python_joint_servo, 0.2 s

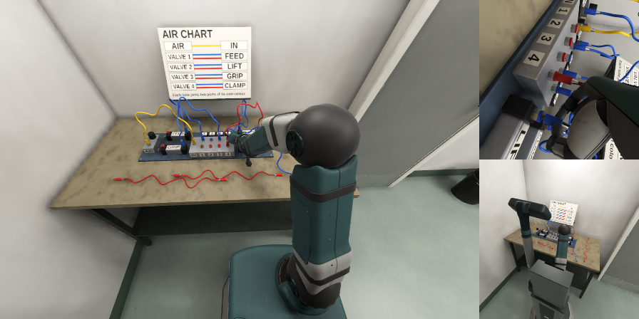R joints -18 20 121 -25 -68, 638 161 932, 76 -34 -56, 41 91 0, 1, tips 16 34 106, 18 56 110, 6 45 62. Torso joints 524. Base. Head 0 49. Camera 16 172 1474, 66 0 -75, -1 -100 0
arm.servo_j([-0.314, 0.353, 2.112, -0.433, -1.182])
arm.gripper.move(0.001)
arm.move_thumb(0.016, 0.034, 0.106)
arm.move_index(0.018, 0.056, 0.110)
arm.move_middle(0.006, 0.045, 0.062)
torso.move(0.524)
base.move(0.000, 0.000, 0.000)
head.move(-0.007, 0.849)

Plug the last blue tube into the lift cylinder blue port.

arm.servo_j([-0.310, 0.381, 2.114, -0.454, -1.185])
arm.gripper.move(0.000)
arm.move_thumb(0.021, 0.056, 0.092)
arm.move_index(0.024, 0.032, 0.091)
arm.move_middle(0.006, 0.046, 0.061)
head.move(-0.008, 0.849)
